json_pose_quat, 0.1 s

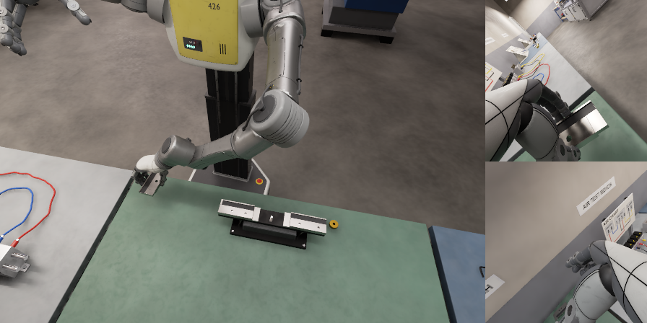R 561 -105 1510, 58 62 -52, 65 -74 -17, 104, tips 9 -10 133, 25 112 135, 7 113 135, -11 113 131. L 479 -105 940, 10 -8 -99, -2 100 -9, 44, tips 13 -19 134, 25 -79 135, 7 -80 135, -12 -80 131. Camera 911 333 1727, -60 -16 -79, -27 96 2
{"right": {"position": [0.561, -0.105, 1.510], "rotation": [0.239, -0.831, -0.267, -0.425], "gripper": 0.104, "thumb": [0.009, -0.010, 0.133], "index": [0.025, 0.112, 0.135], "middle": [0.007, 0.113, 0.135], "ring": [-0.011, 0.113, 0.131]}, "left": {"position": [0.479, -0.105, 0.940], "rotation": [0.051, -0.013, 0.998, -0.043], "gripper": 0.044, "thumb": [0.013, -0.019, 0.134], "index": [0.025, -0.079, 0.135], "middle": [0.007, -0.080, 0.135], "ring": [-0.012, -0.080, 0.131]}}

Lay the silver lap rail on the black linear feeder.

{"right": {"position": [0.560, -0.103, 1.511], "rotation": [0.237, -0.831, -0.267, -0.425]}, "left": {"position": [0.480, -0.059, 0.970], "rotation": [0.116, 0.027, 0.990, -0.080], "gripper": 0.029, "thumb": [0.016, -0.056, 0.123], "index": [0.023, -0.060, 0.130], "middle": [0.006, -0.069, 0.132], "ring": [-0.011, -0.075, 0.130]}}
